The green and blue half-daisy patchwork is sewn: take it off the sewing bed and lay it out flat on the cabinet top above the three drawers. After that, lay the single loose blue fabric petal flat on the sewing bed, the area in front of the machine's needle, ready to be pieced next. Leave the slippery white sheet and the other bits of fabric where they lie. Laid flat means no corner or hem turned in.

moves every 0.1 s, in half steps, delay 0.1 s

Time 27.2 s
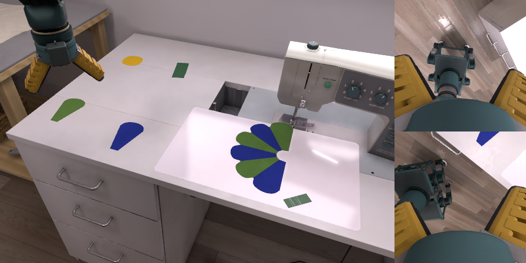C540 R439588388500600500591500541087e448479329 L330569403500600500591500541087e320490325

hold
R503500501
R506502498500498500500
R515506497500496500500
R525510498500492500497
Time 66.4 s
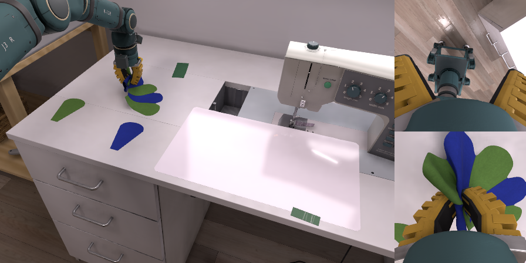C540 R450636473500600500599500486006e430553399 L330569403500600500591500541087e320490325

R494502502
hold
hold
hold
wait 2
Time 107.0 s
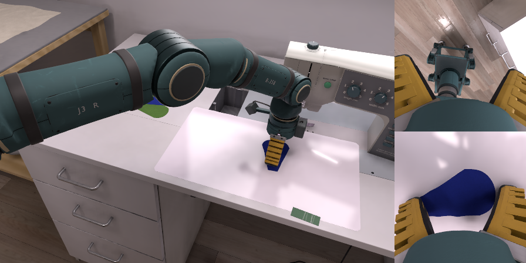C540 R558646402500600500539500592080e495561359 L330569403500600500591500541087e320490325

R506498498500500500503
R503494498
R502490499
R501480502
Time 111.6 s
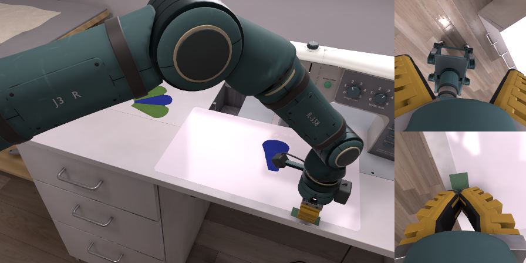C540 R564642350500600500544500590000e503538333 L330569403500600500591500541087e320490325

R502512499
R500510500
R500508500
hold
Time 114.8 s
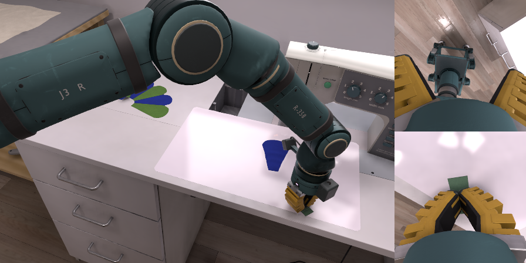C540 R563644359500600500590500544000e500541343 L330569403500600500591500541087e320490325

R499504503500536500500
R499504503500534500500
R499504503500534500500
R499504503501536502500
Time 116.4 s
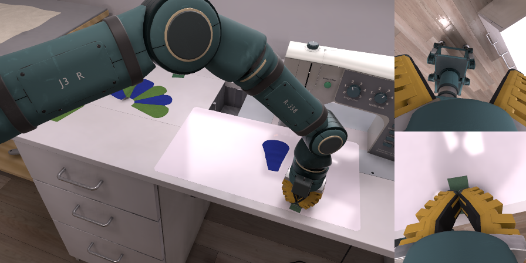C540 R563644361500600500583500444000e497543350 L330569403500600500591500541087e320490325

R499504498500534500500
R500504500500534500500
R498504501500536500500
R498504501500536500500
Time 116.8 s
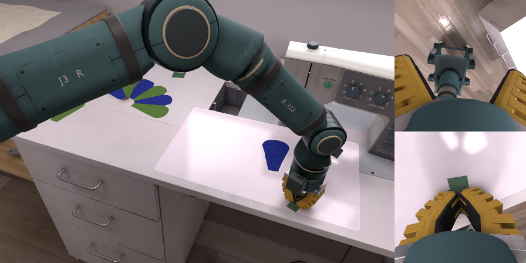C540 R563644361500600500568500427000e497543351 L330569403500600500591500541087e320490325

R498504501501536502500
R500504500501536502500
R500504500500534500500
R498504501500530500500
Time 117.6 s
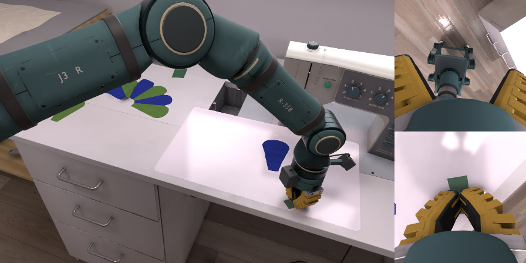C540 R563644361500600500530500405000e496544353 L330569403500600500591500541087e320490325

hold
R499502498
R499498498
R500494500
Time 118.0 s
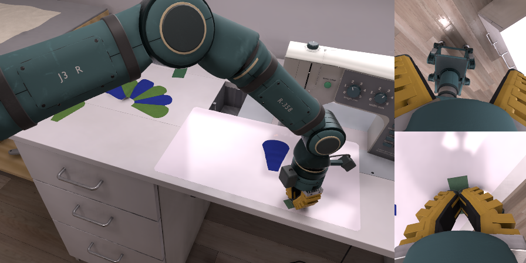C540 R562644361500600500530500404000e496544353 L330569403500600500591500541087e320490325

R501486502500500500514
R500476500500500500507
R497466499500500500511e490476507
R495456503
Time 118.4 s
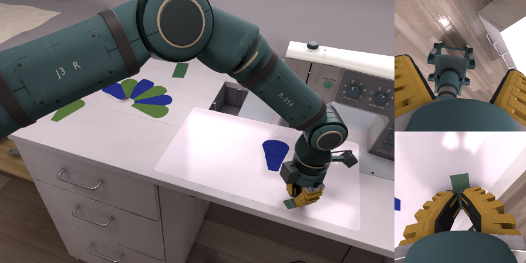C540 R562639361500600500530500404007e494540354 L330569403500600500591500541087e320490325

R493452507500498500514
R490448511498496501500
R487450516498494501513
R483456518500492500500
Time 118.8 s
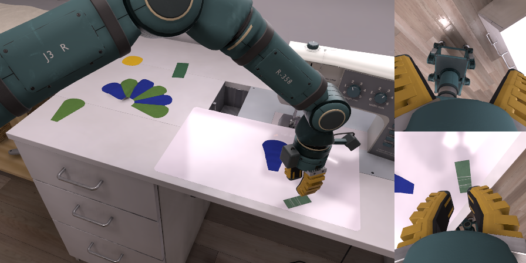C540 R560628363500600500532500405030e491532355 L330569403500600500591500541087e320490325

R483464521500490500506
R483472521500490500500
R481480522500490500500
R482486519500492500500
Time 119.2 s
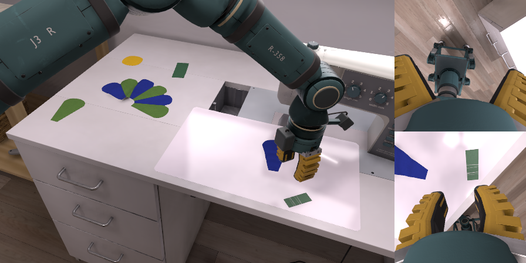C540 R556622368501600500539500408038e487526356 L330569403500600500591500541087e320490325

R485490514500492500500
R493496507
R498500504499498503503
hold
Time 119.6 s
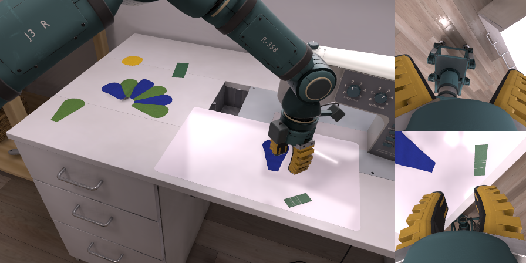C540 R554621370500600500542500409038e486524357 L330569403500600500591500541087e320490325

R499502498500500500500
hold
R500500500
hold
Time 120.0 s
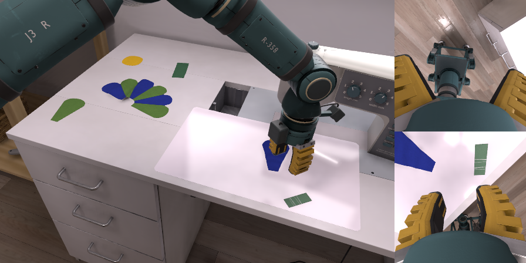C540 R554621370500600500542500409042e486524357 L330569403500600500591500541087e320490325

R500500500500500500497
hold
hold
R497496499
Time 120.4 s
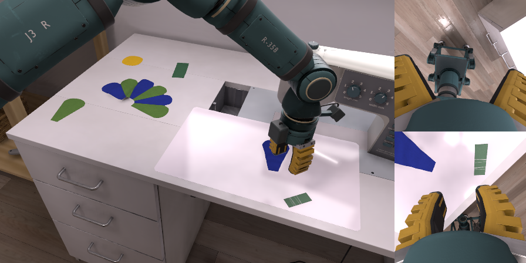C540 R554621370500600500543500409041e486524357 L330569403500600500591500541087e320490325

R491490497500500500505
R480482494
R472476494500500500511
R466470496
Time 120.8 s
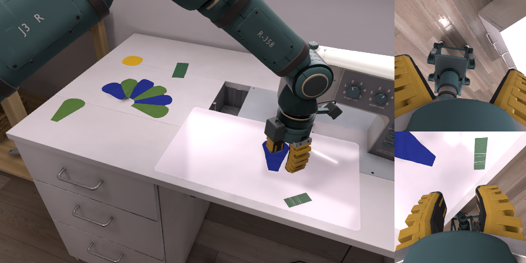C540 R551618369500600500543500409041e484521356 L330569403500600500591500541087e320490325

R462464494500500500517
R457458492
R454454492500500500506
R451452494
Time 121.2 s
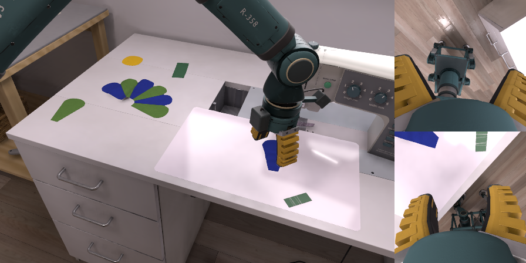C540 R541608367501600501543500410068e476507353 L330569403500600500591500541087e320490325

R452452496498500501506
R451454494
R451456491499500503506
R454460492
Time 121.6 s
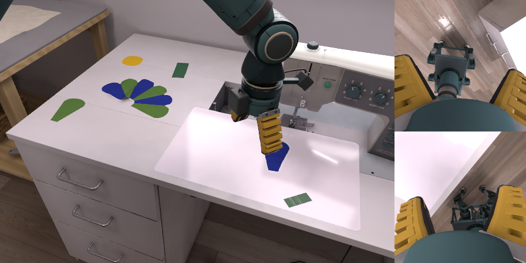C540 R530598366500600500543500410081e467496348 L330569403500600500591500541087e320490325

R458462494500500500504
R465466497
R472470497
R479478497
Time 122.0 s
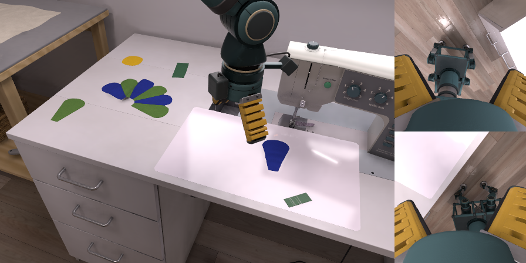C540 R522591365501600501543500410086e461488340 L330569403500600500591500541087e320490325

R486488497
R494494499
hold
hold
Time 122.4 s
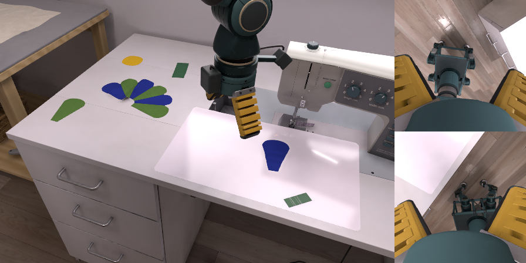C540 R520589365500600500543500410086e460487338 L330569403500600500591500541087e320490325

hold
hold
hold
hold
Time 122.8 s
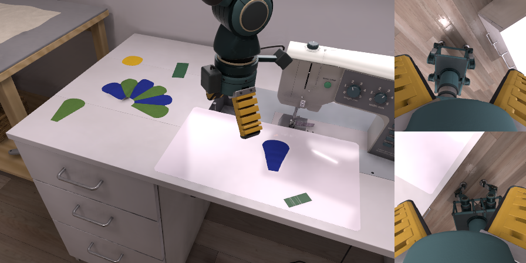C540 R520589365500600500543500410086e460487339 L330569403500600500591500541087e320490325

hold
hold
hold
hold
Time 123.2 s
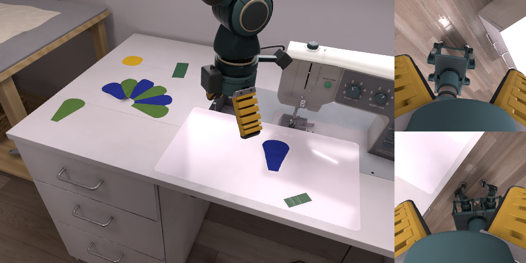C540 R520589365500600500543500410086e460487339 L330569403500600500591500541087e320490325

done
